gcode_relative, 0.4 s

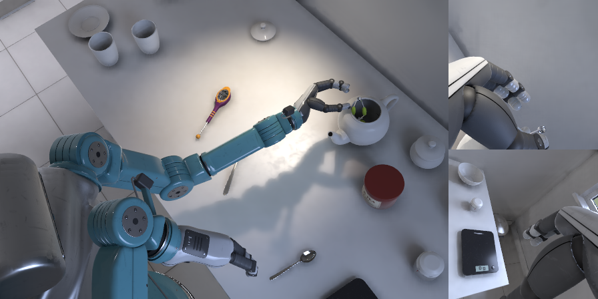R 408 40 1241, 0 0 -100, 100 0 0, 96, tips 15 -12 123, 21 106 124, 4 106 125. L 625 595 933, 100 8 1, 8 -99 13, 48, tips 15 -16 124, 21 -79 125, 4 -78 125. Camera 543 -168 2059, -16 45 -88, 98 15 -11

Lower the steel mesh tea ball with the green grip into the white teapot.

T1 G91 G1 X0.0 Y-0.1 Z0.0
T2 G91 G1 X-48.8 Y-4.9 Z39.1 A0.0 B0.0 C0.0 S49.5
